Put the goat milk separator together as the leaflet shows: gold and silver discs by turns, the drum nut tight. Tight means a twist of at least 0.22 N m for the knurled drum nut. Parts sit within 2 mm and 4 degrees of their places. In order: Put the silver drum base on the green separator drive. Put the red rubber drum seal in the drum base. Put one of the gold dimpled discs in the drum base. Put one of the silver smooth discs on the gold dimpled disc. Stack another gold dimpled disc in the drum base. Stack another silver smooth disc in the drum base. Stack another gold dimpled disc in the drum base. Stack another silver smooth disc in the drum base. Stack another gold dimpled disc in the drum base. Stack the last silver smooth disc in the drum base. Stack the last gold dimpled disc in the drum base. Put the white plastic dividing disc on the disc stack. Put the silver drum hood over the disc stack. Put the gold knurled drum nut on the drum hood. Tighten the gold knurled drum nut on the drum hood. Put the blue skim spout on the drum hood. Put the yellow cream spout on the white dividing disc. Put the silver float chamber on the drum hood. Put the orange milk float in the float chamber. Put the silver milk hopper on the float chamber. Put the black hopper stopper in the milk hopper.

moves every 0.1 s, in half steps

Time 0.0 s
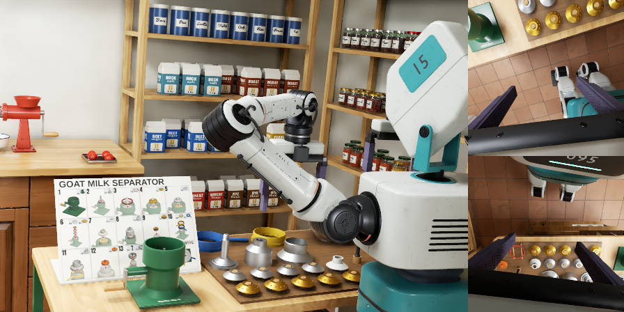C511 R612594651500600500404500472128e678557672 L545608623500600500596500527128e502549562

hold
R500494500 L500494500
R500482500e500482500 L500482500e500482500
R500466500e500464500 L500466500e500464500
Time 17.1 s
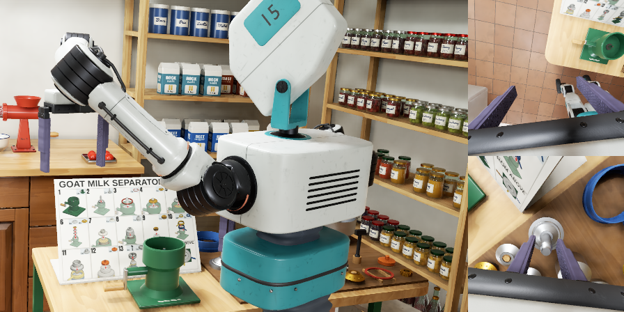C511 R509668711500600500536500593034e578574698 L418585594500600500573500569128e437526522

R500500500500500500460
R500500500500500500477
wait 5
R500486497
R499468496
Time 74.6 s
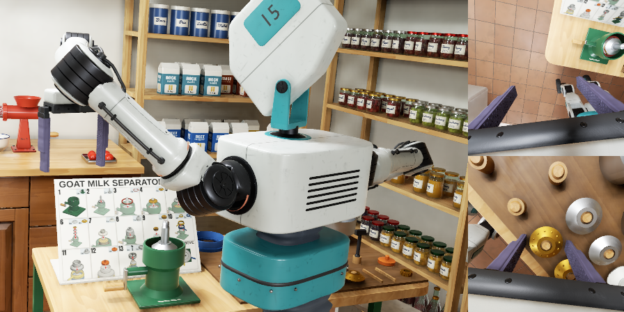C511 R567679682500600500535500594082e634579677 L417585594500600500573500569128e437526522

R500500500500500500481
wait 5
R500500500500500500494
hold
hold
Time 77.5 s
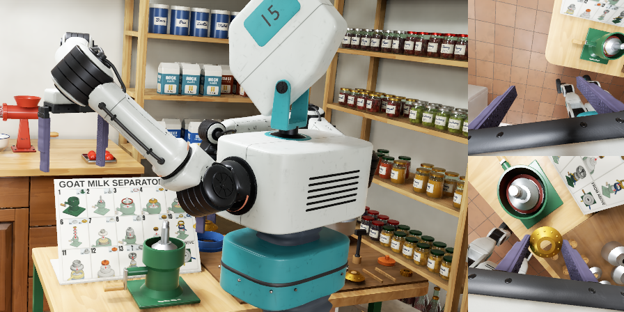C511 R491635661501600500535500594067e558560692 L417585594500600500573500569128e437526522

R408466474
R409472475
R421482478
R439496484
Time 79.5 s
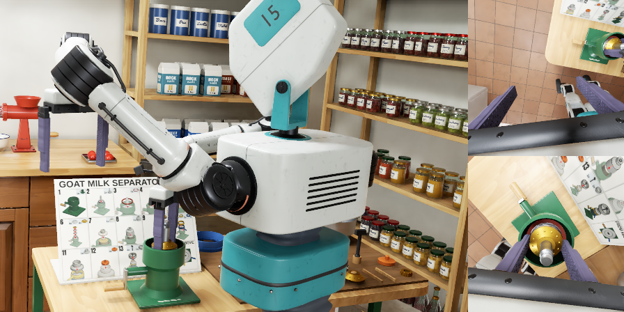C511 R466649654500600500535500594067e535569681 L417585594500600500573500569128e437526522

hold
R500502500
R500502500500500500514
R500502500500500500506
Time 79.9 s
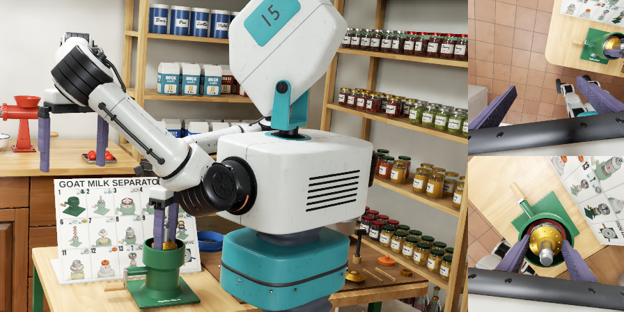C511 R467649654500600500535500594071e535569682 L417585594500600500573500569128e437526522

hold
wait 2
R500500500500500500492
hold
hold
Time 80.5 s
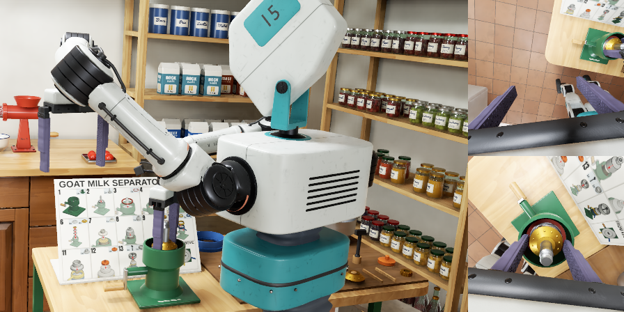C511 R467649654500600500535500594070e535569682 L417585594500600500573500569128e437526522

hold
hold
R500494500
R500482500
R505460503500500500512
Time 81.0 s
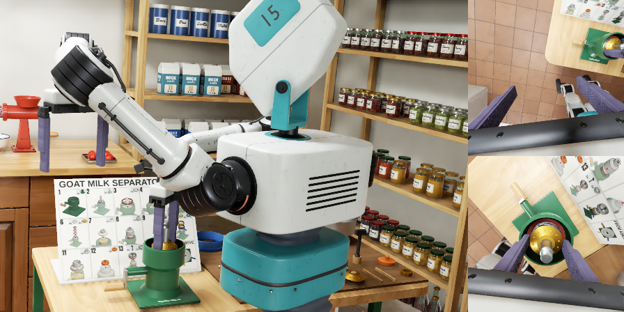C511 R467647654500600500535500594070e535568682 L417585594500600500573500569128e437526522

R515436509e518458506
R528428516
R540434522
R554462529
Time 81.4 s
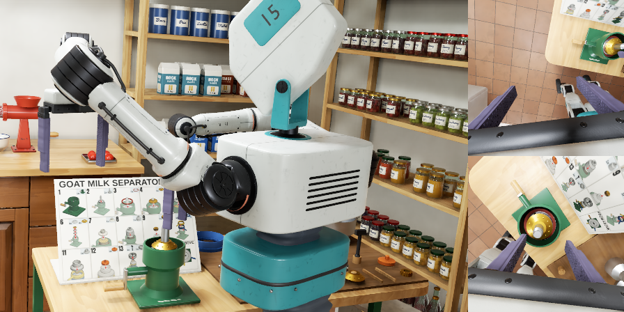C511 R474632658500600500535500594082e542560685 L417585594500600500573500569128e437526522

R565496538
R576520542
R586534544
R589540545
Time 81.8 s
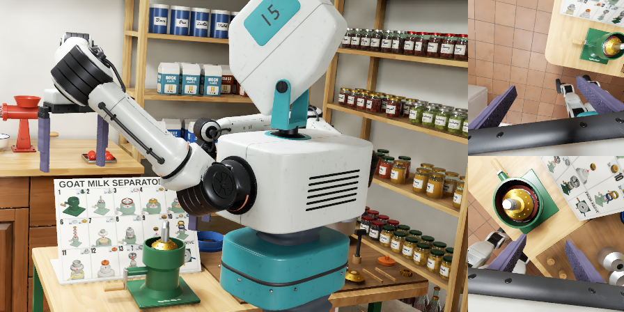C511 R491637667500600500535500594082e559561693 L417585594500600500573500569128e437526522

R589542542
R588544543
R584542545
R586542547e591518505
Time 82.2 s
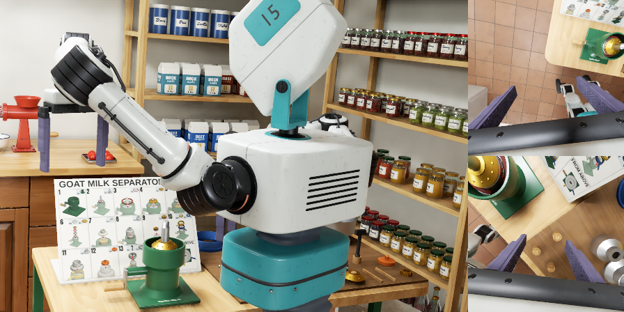C511 R510647677500600500535500594082e579567697 L417585594500600500573500569128e437526522

R587540546e590516498
R586540544e591520492
R586542544e588522486
R587542546
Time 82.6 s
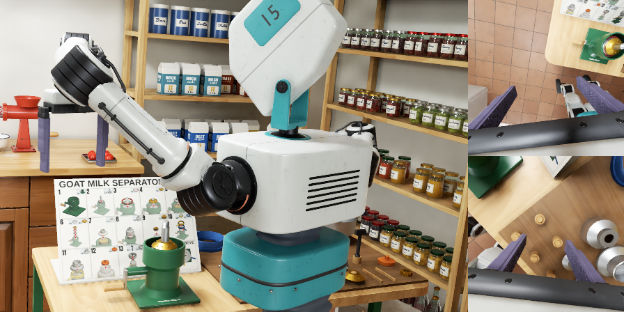C511 R529656687500600500535500594082e600571696 L417585594500600500573500569128e437526522

R587542546
R588542547
R588542547
R582540542
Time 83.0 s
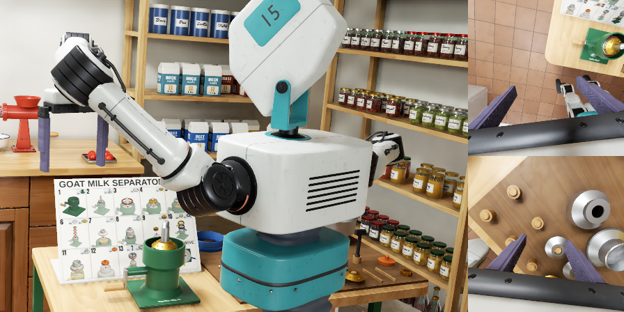C511 R549665698500600500535500594082e618576689 L417585594500600500573500569128e437526522

R573534537
R552528527
R527526515
R509520505
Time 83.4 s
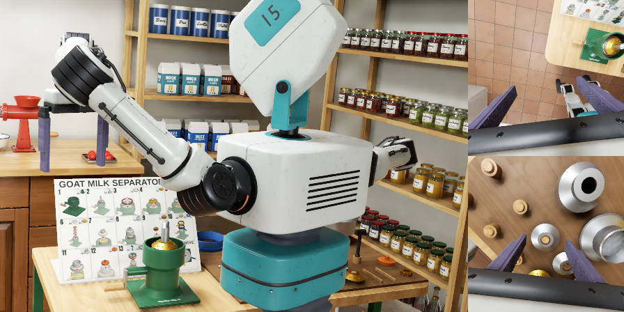C511 R558671703500600500535500594082e626578684 L417585594500600500573500569128e437526522

hold
hold
R500500500
hold
R500504500
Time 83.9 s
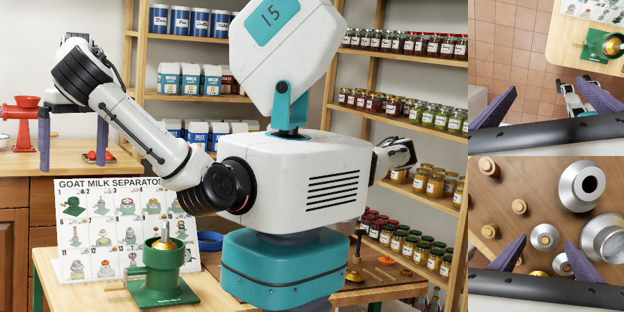C511 R558672703500600500535500594082e626578684 L417585594500600500573500569128e437526522

R502510499
R500518497
R500528497
R499530498
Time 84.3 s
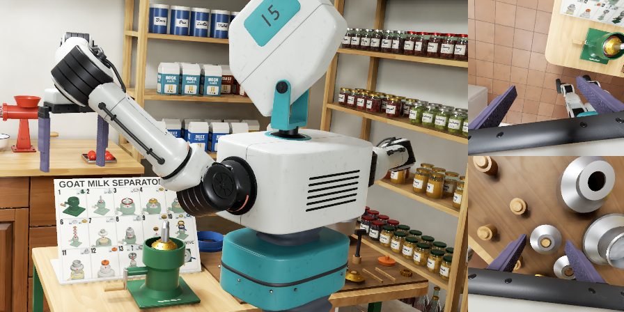C511 R558677702501600500535500594082e625579685 L417585594500600500573500569128e437526522

R499524498
R500514500
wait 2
R500500500500500500481
hold
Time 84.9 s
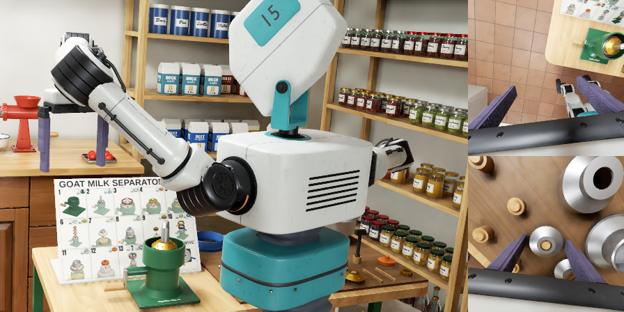C511 R558679702500600500535500594082e624579686 L417585594500600500573500569128e437526522

hold
hold
hold
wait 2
R500498500500500500494
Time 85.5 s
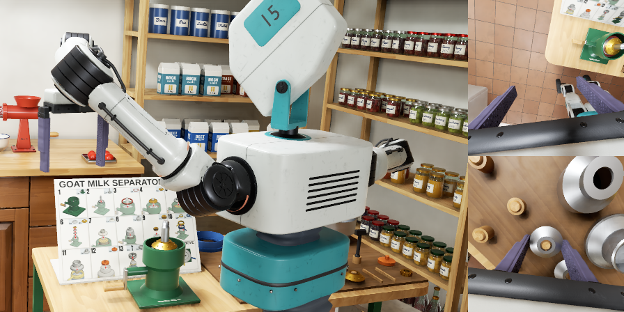C511 R558679702500600500535500594067e624579686 L417585594500600500573500569128e437526522

hold
hold
hold
R500488500
R499474498
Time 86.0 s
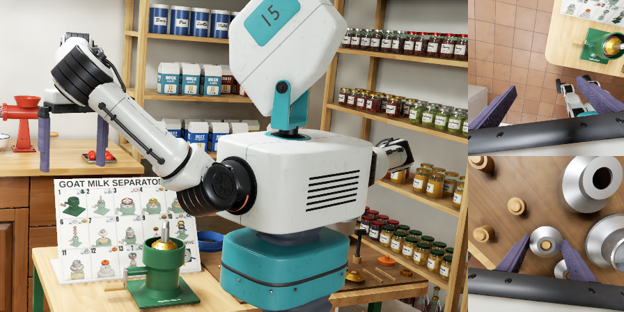C511 R558678702500600500535500594067e624579685 L417585594500600500573500569128e437526522

R493454495
R483442491e501486502
R458446479e478484517
R434456471e451486528
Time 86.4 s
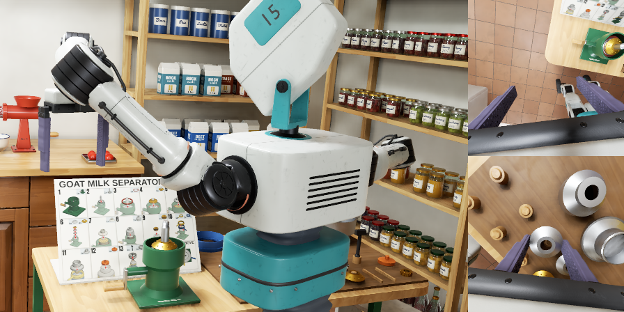C511 R553667700500600500535500594067e624576686 L418585594500600500573500569128e437526522

R419460459e436484535
R413458454
R414458456
R415460457
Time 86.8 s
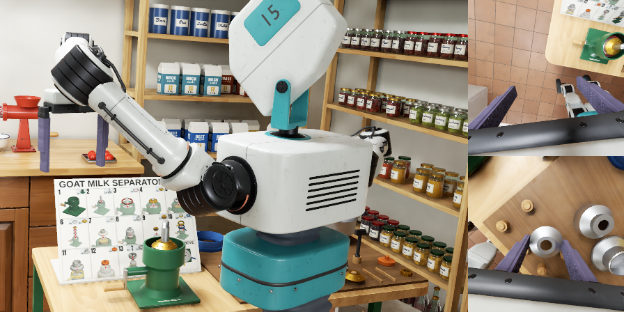C511 R535658690501600500535499594067e608573693 L417585594500600500573500569128e437526522

R415460457
R415460457e411476517
R414458456e409474511
R413456454e408472504
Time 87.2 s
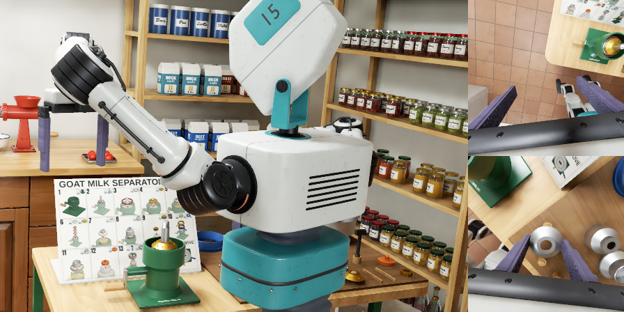C511 R516649681501600500535499594067e588568697 L417585594500600500573500569128e437526522

R416458455
R415458457
R414458459
R412456457
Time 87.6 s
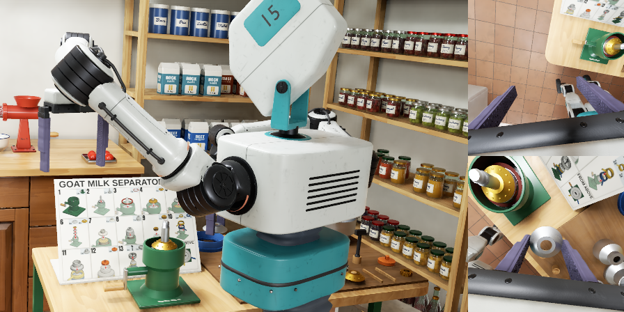C511 R498640671501600500535500593067e567563695 L417585594500600500573500569128e437526522

R415456457
R417458456
R414464456
R415472457
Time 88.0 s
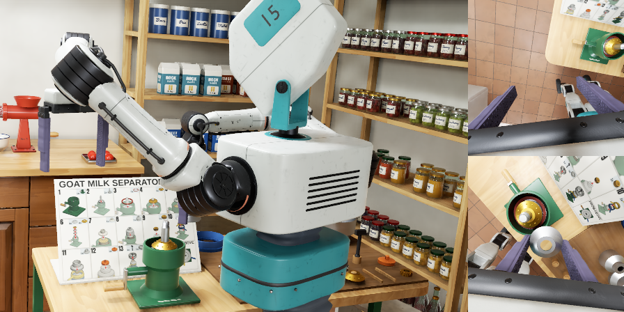C511 R479631661501600500535500593067e548559688 L417585594500600500573500569128e437526522

R427488463
R444502471
R466514483
R485520494
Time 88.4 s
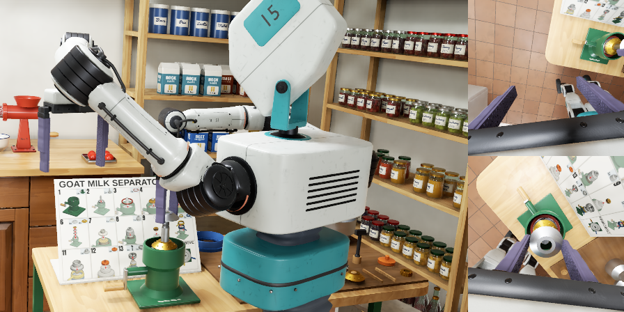C511 R466630654501600500535499594067e536560680 L417585594500600500573500569128e437526522

R497516500
hold
hold
hold
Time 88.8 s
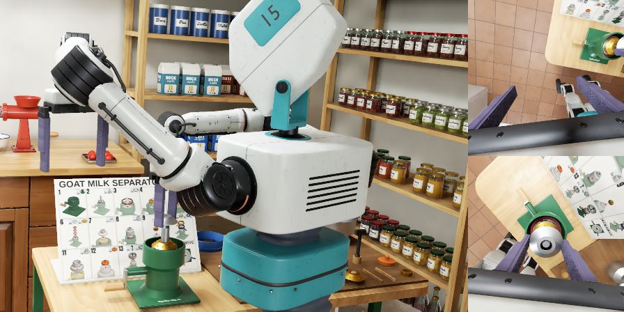C511 R466632654500600500535500594067e536561681 L417585594500600500573500569128e437526522

R502510499
R504522499
R503538498e498510501
R502550499
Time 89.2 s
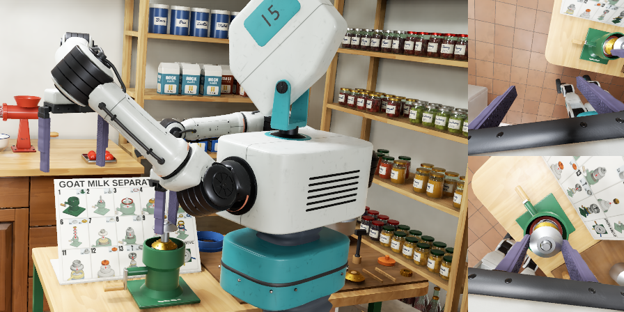C511 R466638654501600500535500594067e536562681 L417585594500600500573500569128e437526522

R502554499
R500548500
R500534500
R500522500
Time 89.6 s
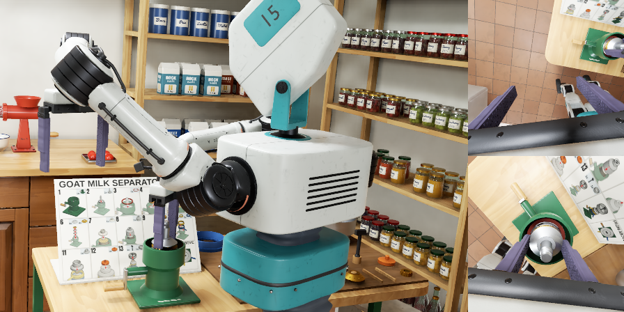C511 R466647654501600500535500594067e535567681 L417585594500600500573500569128e437526522

R500512497
hold
hold
R502502499499500498514
R502502499499500498506
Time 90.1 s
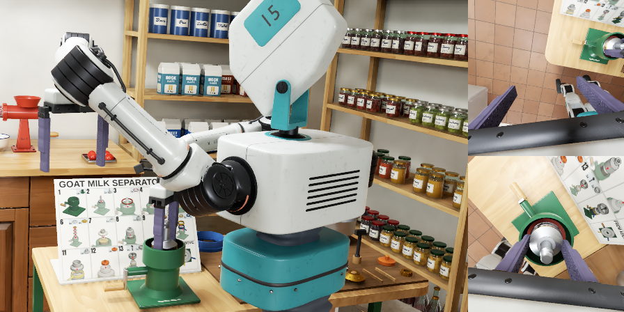C511 R467648654501600500535499593067e535568681 L417585594500600500573500569128e437526522

hold
hold
hold
hold
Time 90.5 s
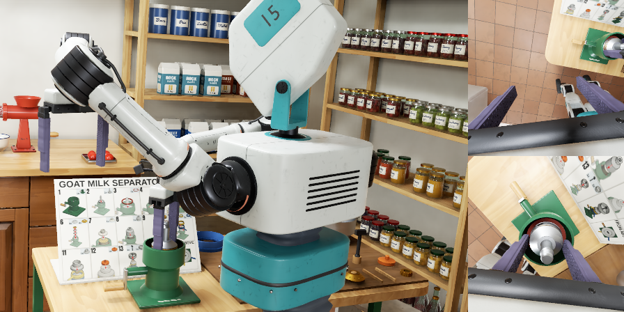C511 R467648654501600500535499594073e535568681 L417585594500600500573500569128e437526522

R498498501
R498486501
R501474502
R511464504
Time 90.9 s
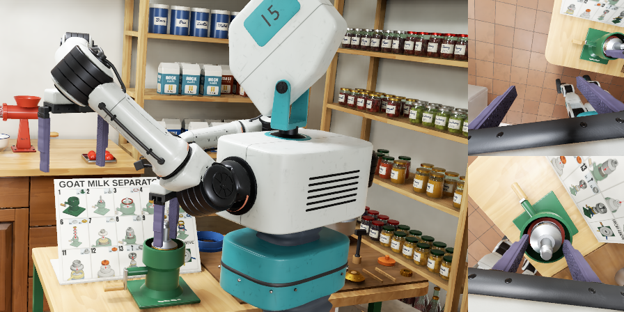C511 R467645654501600500535500594073e535567681 L417585594500600500573500569128e437526522

R522464508500500500509
R544484516
R569508522500500500500
R586516529
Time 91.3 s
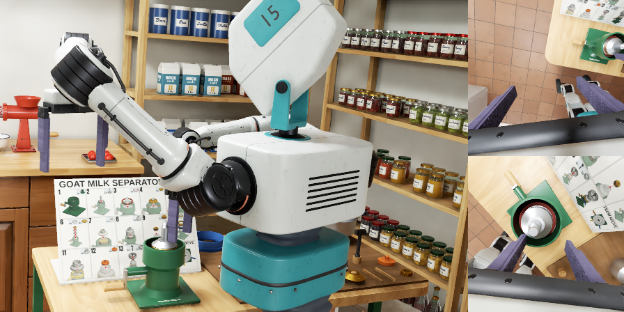C511 R479643658500600500535500594082e544564687 L417585594500600500573500569128e437526522

R597516533
R603520533
R604524532
R604526528e596506521
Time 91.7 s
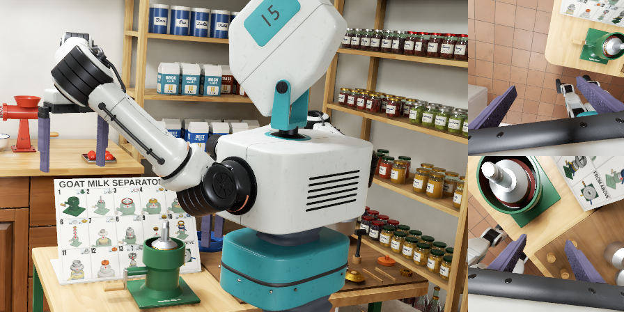C511 R501647665500600500536500593082e565565695 L417585594500600500573500569128e437526522

R604528525e601506515
R604526528
R602526529
R600526530
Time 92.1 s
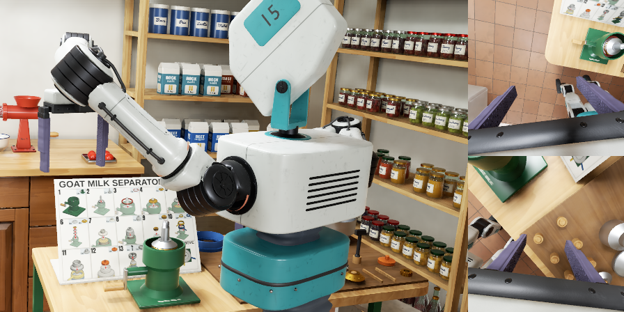C511 R524653671500600500535500594082e589568697 L417585594500600500573500569128e437526522

R600526530
R600528530
R600528530
R602528529
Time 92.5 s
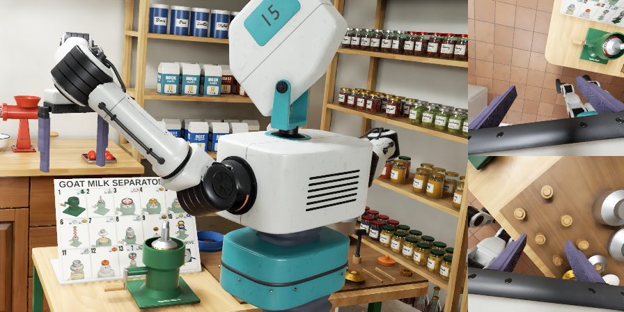C511 R546659678500600500535500594082e615574690 L417585594500600500573500569128e437526522

R602526529
R602524529
R603524531
R603526531
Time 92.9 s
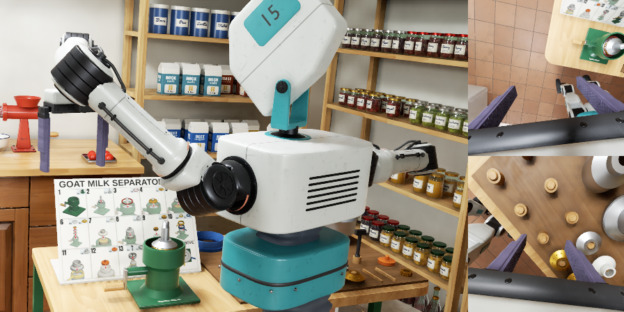C511 R569665685500600500535500594082e638578674 L417585594500600500573500569128e437526522

R600524530e569518413
R590522526
R573520524500500500500
R546520517
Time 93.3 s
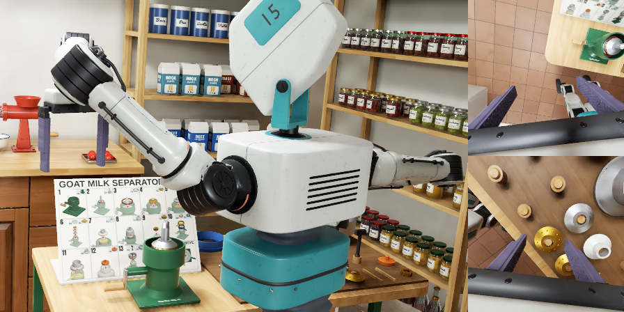C511 R587669690500600499536501593082e650581658 L418585594500600500573500569128e437526522

R522518508
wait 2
R500500500
hold
R500502500
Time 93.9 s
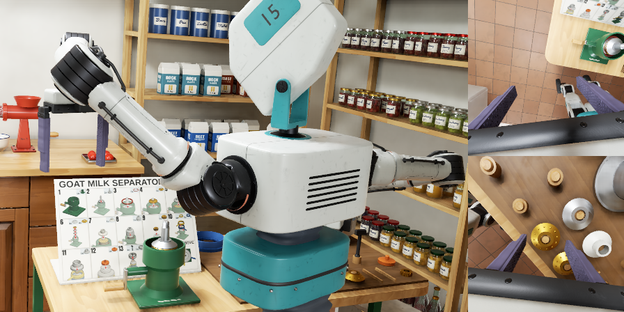C511 R588671691500600500535500594082e651581656 L417585594500600500573500569128e437526522

R500508500
R498516501
R498526501
R497532500
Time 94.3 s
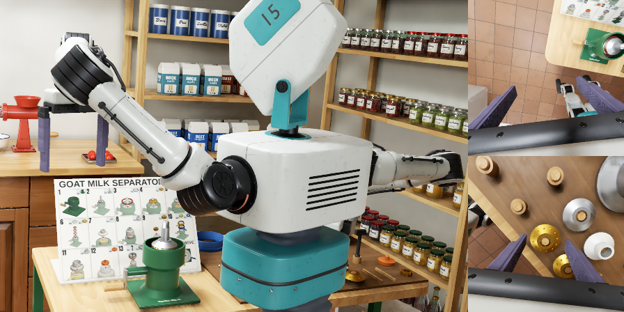C511 R588675691500600500536500593082e650580658 L417585594500600500573500569128e437526522

R499528498
R500518500
R500508500
hold
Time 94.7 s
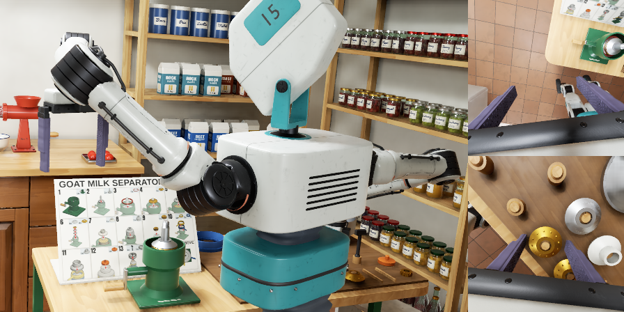C511 R588679691500600500535500593082e648580660 L417585594500600500573500569128e437526522

hold
R500500500500500500481
hold
hold
hold
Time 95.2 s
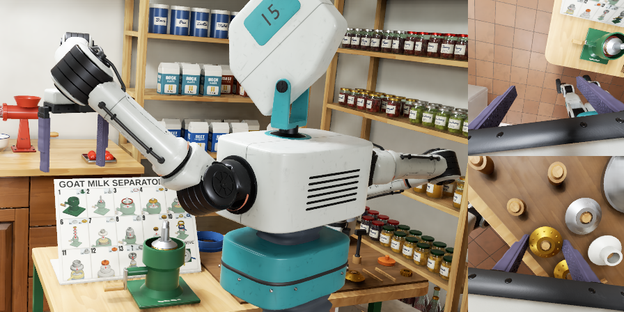C511 R588679691500600500535500593067e648580660 L417585594500600500573500569128e437526522

hold
hold
R500500500500500500494
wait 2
R497488500
R496472498e506508488
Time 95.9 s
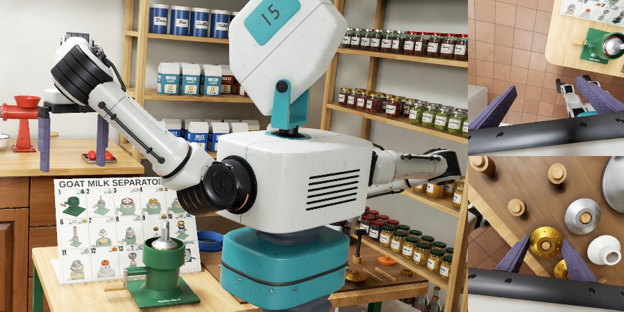C511 R587678691500600500535500594067e649580660 L417585594500600500573500569128e437526522

R492454499e507508487
R482442496e502508493
R459448487
R433460479
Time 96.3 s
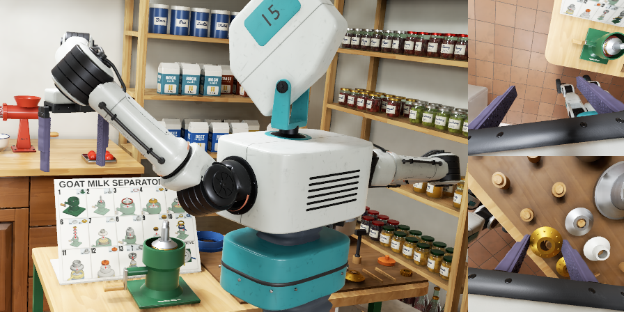C511 R581666689500600500536500593067e649581659 L418585594500600500573500569128e437526522

R416466475
R406464472
R405466470
R405470470
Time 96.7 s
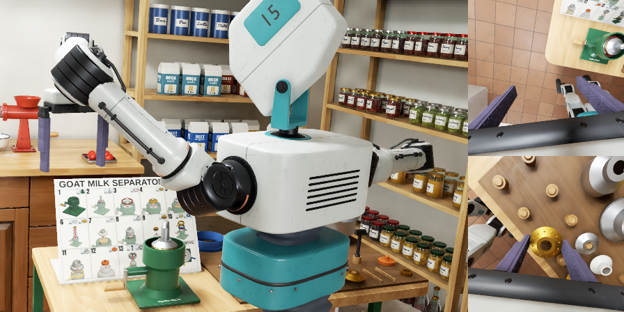C511 R561659683501600500536500593067e636578676 L417585594500600500573500569128e437526522

R404470472
R404468472e398468565
R404468472
R405466473
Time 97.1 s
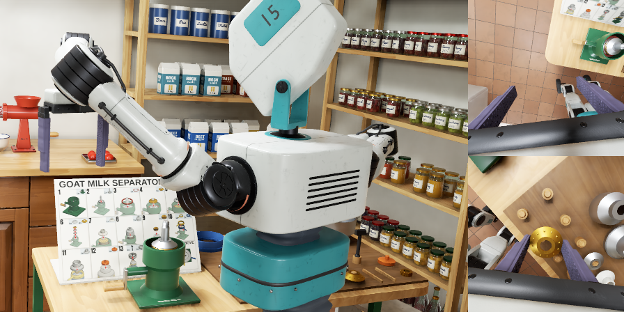C511 R539652676501600500536500593067e614571691 L417585594500600500573500569128e437526522

R406466472
R405466473
R404466472
R405466473e394468505
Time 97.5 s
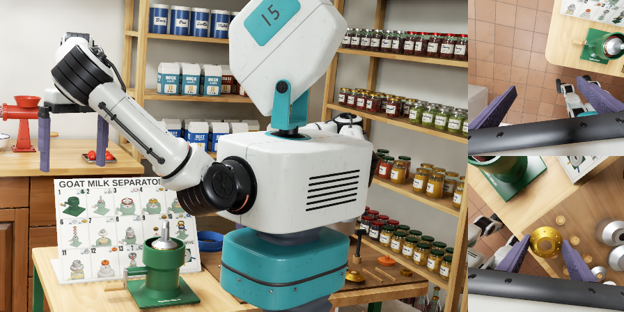C511 R518644670501600500536500593067e590565697 L417585594500600500573500569128e437526522

R406466475
R406468475
R405468473
R404470472
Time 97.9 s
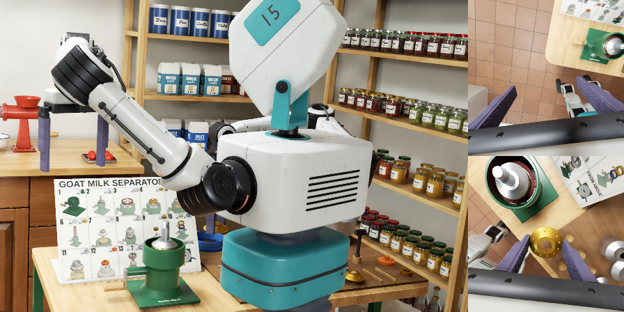C511 R497637664501600500536500593067e568560695 L417585594500600500573500569128e437526522

R402470473
R404468472
R405470470
R411476471
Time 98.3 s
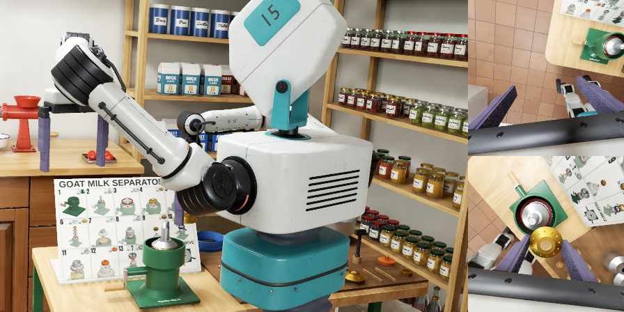C511 R476630657501600500536500593067e547558687 L417585594500600500573500569128e437526522

R426488477
R444498483
R467510493
R485518497
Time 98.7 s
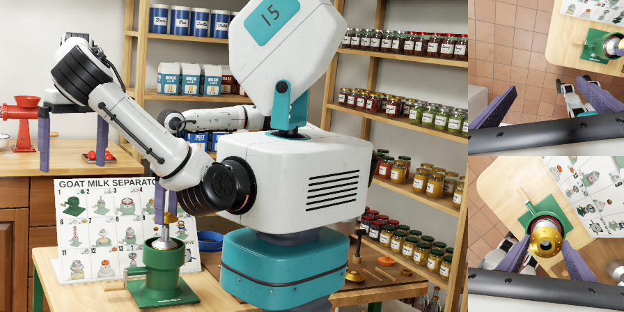C511 R466631654501600500535500593067e536559680 L417585594500600500573500569128e437526522

hold
R500504500
hold
hold
R503510500
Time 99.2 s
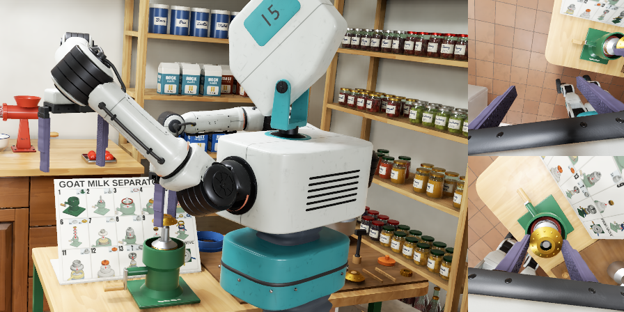C511 R466632654500600500535500593067e536560680 L417585594500600500573500569128e437526522

R504522499
R504538499
R500550500
R497552500e494518499
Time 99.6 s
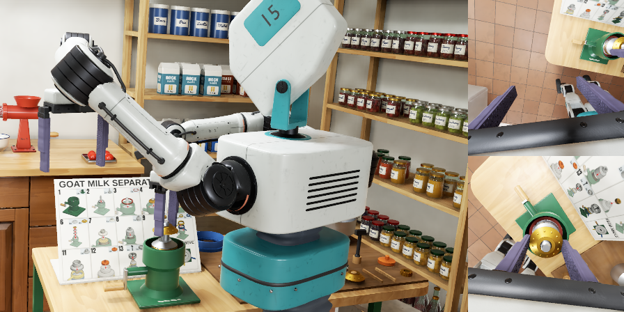C511 R466640654500600500535500593067e536563681 L417585594500600500573500569128e437526522

R500546500
R500532500
R500522500
R500510500
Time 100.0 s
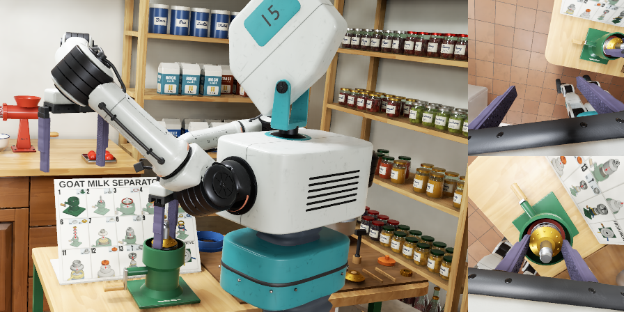C511 R466647654500600500535500593067e535566681 L418585594500600500573500569128e437526522

hold
hold
R500506500500500500514
R500506500500500500506
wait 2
